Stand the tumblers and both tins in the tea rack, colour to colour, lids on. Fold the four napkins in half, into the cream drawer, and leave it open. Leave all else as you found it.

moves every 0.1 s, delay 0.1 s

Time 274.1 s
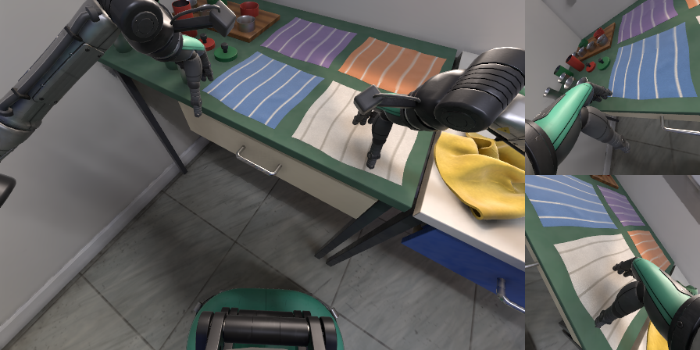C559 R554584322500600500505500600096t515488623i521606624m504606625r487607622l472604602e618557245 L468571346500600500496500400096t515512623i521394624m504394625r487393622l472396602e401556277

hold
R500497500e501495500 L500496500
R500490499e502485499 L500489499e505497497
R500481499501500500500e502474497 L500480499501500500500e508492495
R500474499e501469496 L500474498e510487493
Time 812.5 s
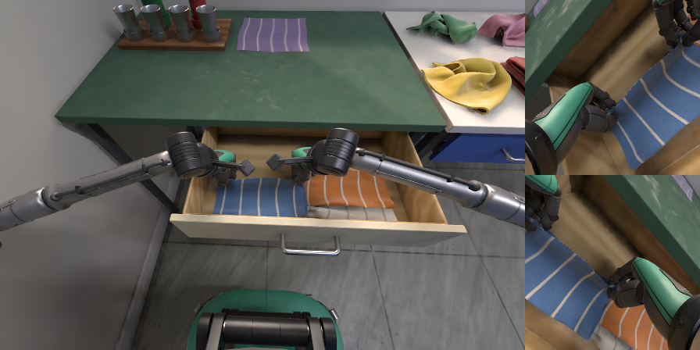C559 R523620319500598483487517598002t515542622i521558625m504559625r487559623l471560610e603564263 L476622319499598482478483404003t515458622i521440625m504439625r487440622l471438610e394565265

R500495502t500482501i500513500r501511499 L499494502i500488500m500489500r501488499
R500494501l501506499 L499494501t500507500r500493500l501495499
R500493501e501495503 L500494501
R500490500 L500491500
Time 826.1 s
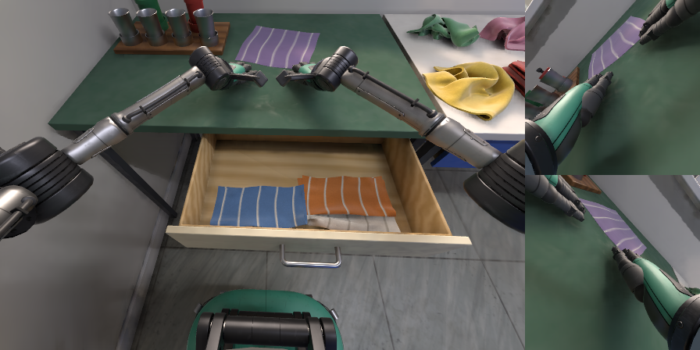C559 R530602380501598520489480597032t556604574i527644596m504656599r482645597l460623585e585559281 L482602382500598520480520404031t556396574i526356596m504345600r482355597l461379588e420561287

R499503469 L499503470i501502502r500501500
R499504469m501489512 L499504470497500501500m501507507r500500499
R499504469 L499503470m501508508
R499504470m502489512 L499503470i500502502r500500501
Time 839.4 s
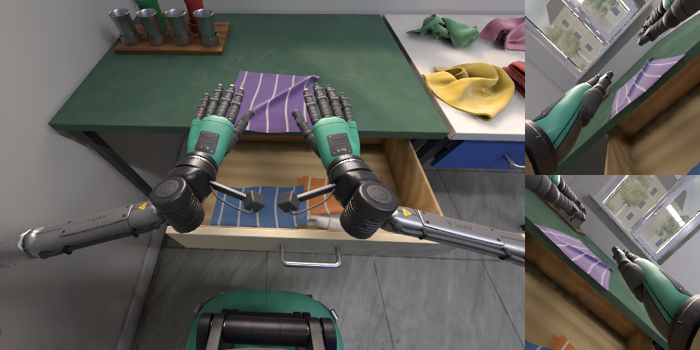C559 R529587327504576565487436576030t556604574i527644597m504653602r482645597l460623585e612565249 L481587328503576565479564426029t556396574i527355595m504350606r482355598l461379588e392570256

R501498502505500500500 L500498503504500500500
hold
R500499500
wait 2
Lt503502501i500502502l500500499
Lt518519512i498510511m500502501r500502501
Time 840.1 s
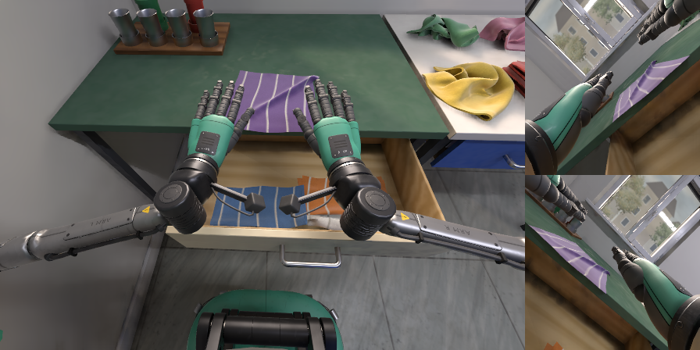C559 R529586328503572569486432572030t556604574i527644597m504653602r482645597l460623585e613565248 L481586329503573569480568429029t556396574i527355595m504350606r482355598l461379588e392571255

Lt521547530i496523521m500518512r502510509l501500500
Lt499575543i495532523m500533516r504524518l505505505
Lt456588538i496523515m500535513r504527518l508511510
Lt446568519i498515507l508512510
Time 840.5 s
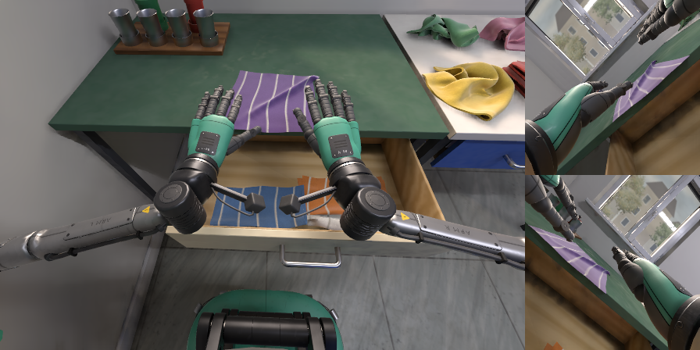C559 R529586328503572569486432572030t556604574i527644597m504653602r482645597l460623585e613565248 L481586329503573569480568429052t575442605i523379617m504370620r484367609l463383592e392571255

Lt460538503m499511501r501515506l505507505
Lt483517497r501509503l503503502
Lt490507498m500502500
Rt503499501i500498502
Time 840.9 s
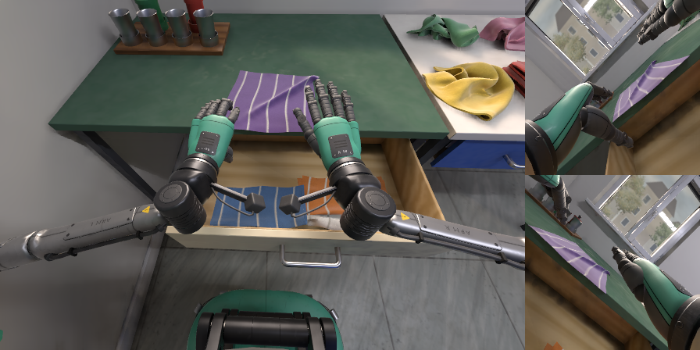C559 R529586328503572569486432572030t556604574i527644597m504653602r482645597l460623585e613565248 L481586329503573569480568429096t521509624i521397625m504394625r487392621l471395602e392571255

Rt518481512i498490510m500494506r501498503
Rt521453530i496479519m500483514r502490510l502497504
Rt499426543i495472521m499469519r504479517l505493509
Rt456412538i497473516m500463515r504471518l508487513
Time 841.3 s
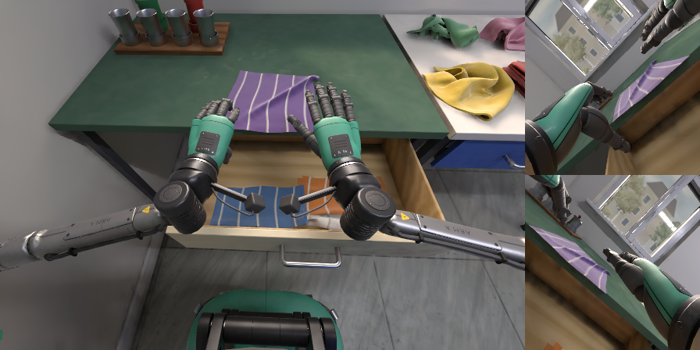C559 R529586328503572569486432572040t573584587i525633608m504645610r483641602l461622586e613565248 L481586329503573569480568429096t515512623i521397625m504394625r488393622l472395602e392571255

Rt442432520m500473508r503476513l509486512
Rt461462503m500486502r502484507
Rt485483496l503494504
Rt492493498r500497501
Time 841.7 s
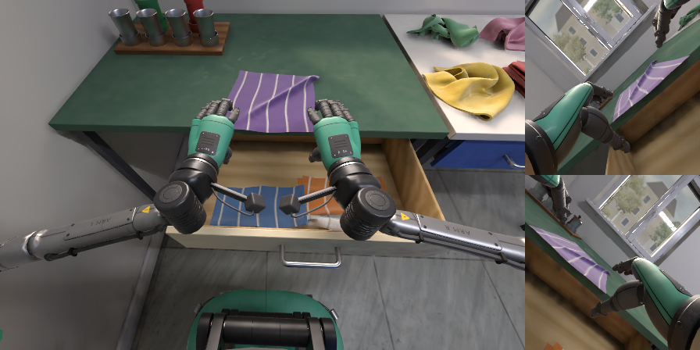C559 R529586328503572569486432572096t523495625i521605625m504608625r487610621l471607600e613565248 L481586329503573569480568429096t515512623i521397625m504394625r488393622l472395602e392571255

R500501502t493501500i500498500m500499500r500495500l501496503 L500500502t500495501i501500500r500505500l500504502
R499503505i500497501m500495500 L500501505t500491502i500502500m500502500
R499505508t498509501i500496500m500494500r500496500 L501504509501500500500t500495501i500501500r500501500l500501501
R499506510i500499499m500494500r500496500l500494503 L502506512t500494500i500501499m500507500r500504500l500503502
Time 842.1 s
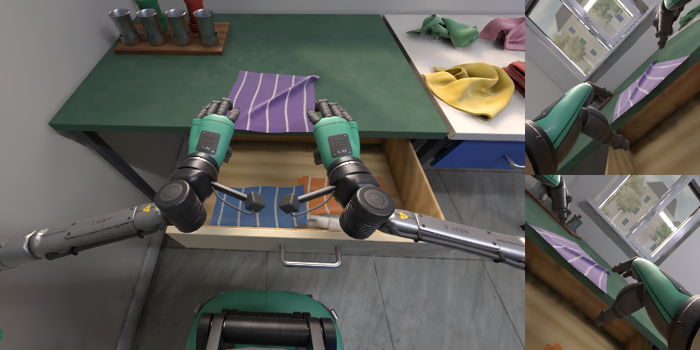C559 R529587329504572569486432572096t515491624i521600626m504605625r488603622l472602604e612566248 L481587330503573569480568429095t515507624i521399626m504394625r488397622l472398603e392571255

R500506511t500510500i500495499m500491500r500491500l500493503 L502507513t500490500i500504499m500512500r500510500l500506503
R500506511501499500500t500510500i500496499m500487501r500489500l500493503 L501507513501500499500t500489500i500505499m500512500r500512500l500508504
R500507511t500511500i500495498m500487500r500489500l501493503 L501507512t500489500i500505498m500512500r500512500l500508503
R499508511501500500500t500511500i500492499m500488500r500489500l501490502 L501506512501501500500t500489500i500507499m500512500r500512500l500508503
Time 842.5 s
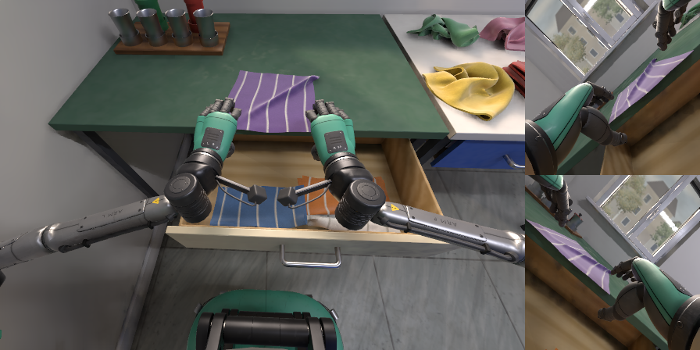C559 R529589333503572569486432572075t515503624i521593626m504593625r488594622l472594607e611567249 L482589335503572569480568430075t515496625i521407626m504406625r488407622l472404606e394572256

R499509512t500512500i500490500m500488500r500488500l500486501 L501505513501500500500t500487500i500510500m500512500r500512500l500510502
R499508512t500510500i500488500m500488500r500488500l500488500 L501505513501500500500t500489500i500512500m500512500r500512500l500512501
R499506510t500509500i500488500m500489500r500488500l500489500 L502505510t500491500i500511500m500512500r500511500l500511500
R499503506501500500500t500503500i500488500m500495500r500495500l500495500 L501504507t500498500i500512500m500505500r500505500l500510499e502499504
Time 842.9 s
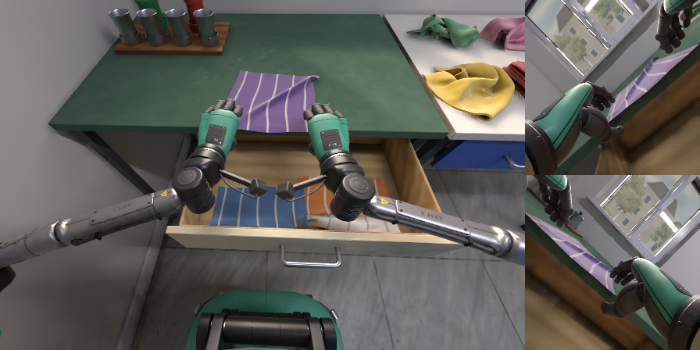C559 R529593338503571570486431571047t515517625i521582626m504576625r488579622l472579609e609568250 L483592341503571570480569431047t515482625i521418626m504422625r488422622l472417610e396574258

R500502503t500502500i500495500m500497500r500496500l500496500 Lt500498500i500505500m500505500r500504500l500503500e500499503
Rt501500500m499500500 L500501501t500501500i500502500m500501500l500503500
Rt501506499i500497499m500497500l500499500 Lt500494498i500503499m500503499
Rt500502500i500498500m500499500 Lt500498500i500503500m500501500
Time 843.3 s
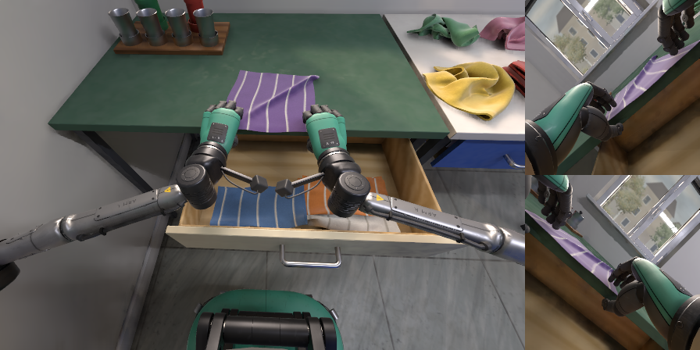C559 R529594339503571570486431571036t515521625i521572626m504571625r488571622l472572609e608569251 L483593342503571570480569431035t515479625i521428626m504429625r488429622l472425609e397573259

Rt500504500i500497500m500499500 Lt500495500i500503500m500501500
Rt499500500i500500501m500501500 Lt501489498i500506499m500503499
Lt500501500i500499500m499500500
Rt500499500i500501500 Lm500499501
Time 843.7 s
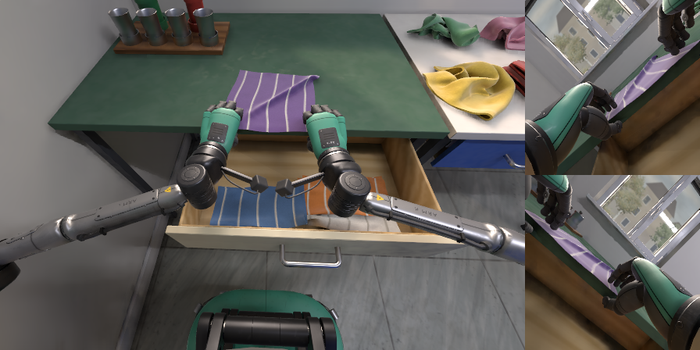C559 R529593339503571570486431571030t515525624i521570626m504570625r488571622l472572609e608569251 L483593342503571570480569431022t516469623i521434625m504432624r488430622l472427609e397574259

R501501500 L498501500t499507501i500497501
R502503500 L497503500
R502504499 L497504500t500501500
R501503499 L499504500
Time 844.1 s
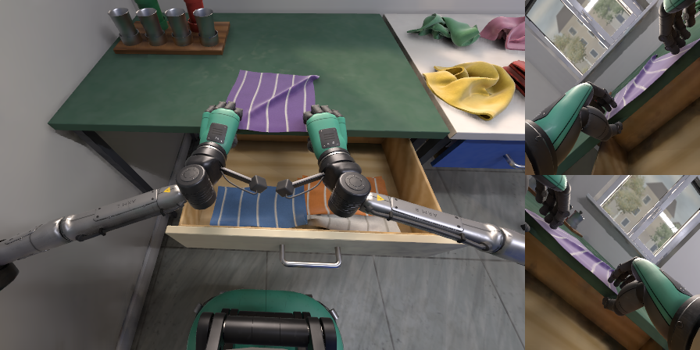C559 R529594339503571571486430571031t515524624i521570626m504570625r488571622l472572609e608569251 L482594342503571570480569431031t515476624i521430626m504430626r488430622l472427609e396573258

R501503500i500499500 L500503500
L500503500
L500503500500500500500
Ri500497499
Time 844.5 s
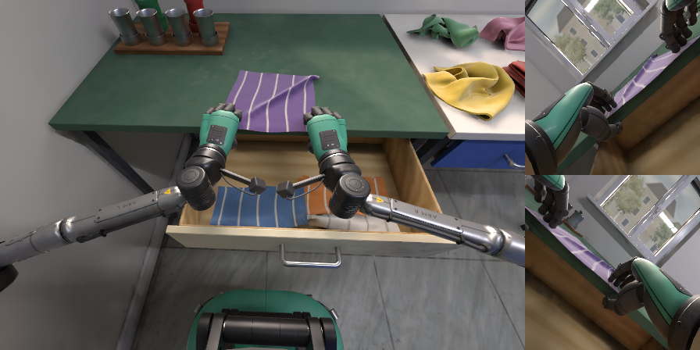C559 R529595339503571571486430570032t515524624i521572626m504570625r488571622l472572609e609569251 L482594343503571571480570431031t515476624i521429626m504430626r488430622l472427609e396574258

R500502500 L500502499i501502499
L500502497
R500502499i500496499 L500502496
R500502498 L500501495i500504499
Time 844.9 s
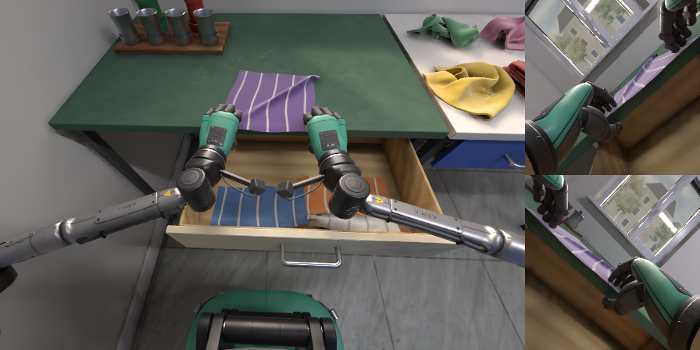C559 R529595339503571571486430570032t515524624i521572625m504570625r488571622l472572609e608569250 L482595342503570571480570431033t515476624i521428625m504429626r488430622l472427609e396574257

Ri500495500 Lm500501499
R500501499i500494500m500499500 L500502498i500505499
Ri500493499m500498500 Li500505499m500501499
Ri500493499 Li500506499
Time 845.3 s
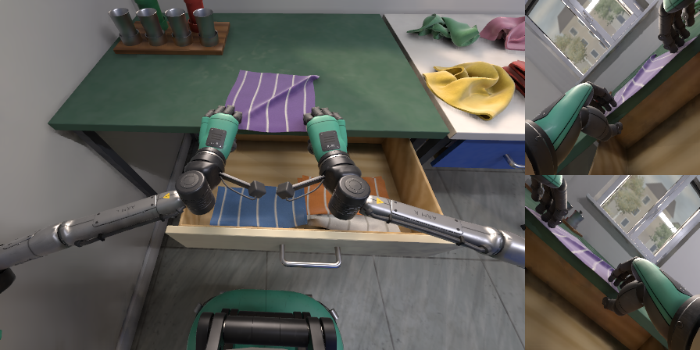C559 R529595339503571571486430570033t515524624i521572626m504570625r488571622l472572609e608569250 L482595341503570571480570431033t515476624i522428625m504429625r488430622l472427609e396574257

Ri500492499 Lm499502499
Li499507499
Ri500492498 Li499508500m500502500
R500502499 L500501499
R500502498i499492498 L500502497
R500502497i499492498 L500502496i500508498m500500501
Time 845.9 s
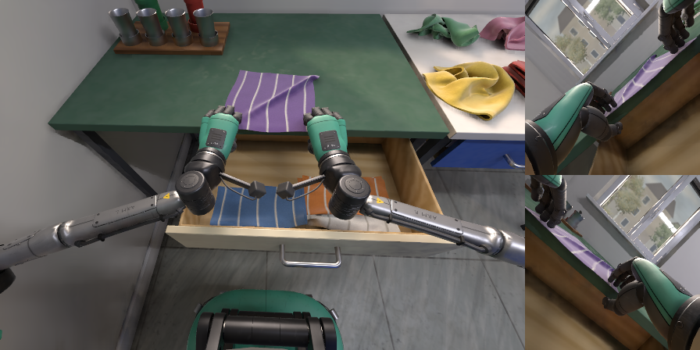C559 R529595339503570571486430570032t515524624i521571626m504570626r488571622l472572609e608569250 L482595341504570571480570432031t515476624i521428626m504431625r488430622l472427609e396574257

R500501496m500501500 L500502496i500509498
L500502496
R500502497i500492498 L500502495i500509498m500500499
hold
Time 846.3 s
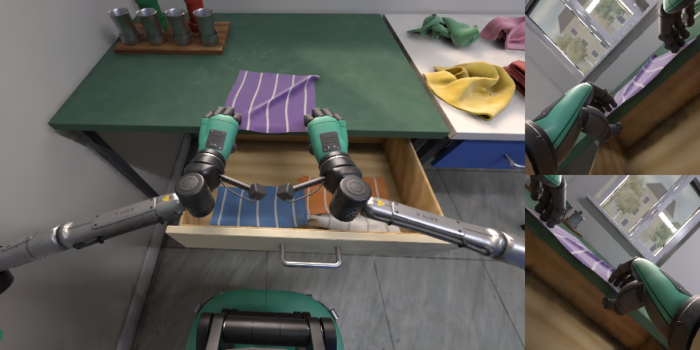C559 R529594338504571571486430570032t515524624i520570625m504570626r488571622l472572609e609569250 L482594340503570571480570432032t515476624i521429626m504430626r488430622l472427609e395574256

R500501498m500499500 L500502497
Ri501491499 Li499509497
hold
Li499509497
R499502499i500492498
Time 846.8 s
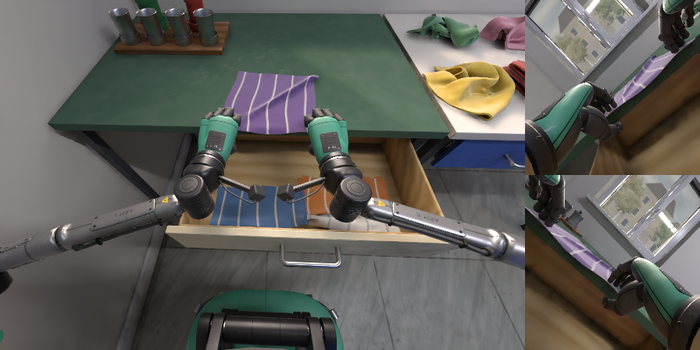C559 R529594338504570571486430570031t515524624i521570626m504570626r488571622l472572609e609569250 L482594339503570571480570432031t515476624i520431625m504430625r488430622l472427609e395574256

Li500508498
Rt500502500i500494499m500498500r500498500l500498500 Lt500498500i501502500m500502500r500502500l500503500
R499501500t500504499i499495499m500498499r500492500l500493500 L500502500t500496499i501501500m500501500r500505500l500505500
Rt500507499i499494499m500498499 L500501501t500499500i501498500m500501500r500502500l500502500
R498500502m500498499l500495500 L500500502t500499500i500500501r500503500l501503500
L500499502t501493499i500504500m500502500
R499499502t500503499m500498500r500499500 L500499503t500497500i500503500m500504500r500502500l500503500
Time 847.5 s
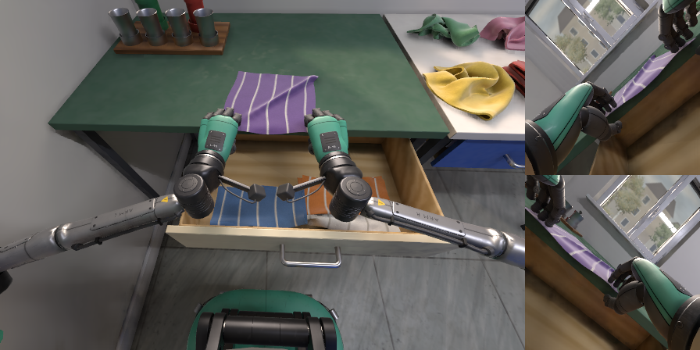C559 R529594338504571571486430570023t515530623i520569625m504567625r488563622l472565609e609569250 L482594339503571571480570431029t515474624i521429625m504432625r488433622l472431609e395574256

R499499502i500495499r500498500l500499500 L499499503t500498501i500505500m500504500r500503500l500503500
R499499503l500499500 L499499502t499499501m500504500
R500499502t500502500i500495499m500499500l500499500 L499499502i500504500m500503500
Rt500503500m500498500l500499500 Li500502500m500501500r500503500l500502500
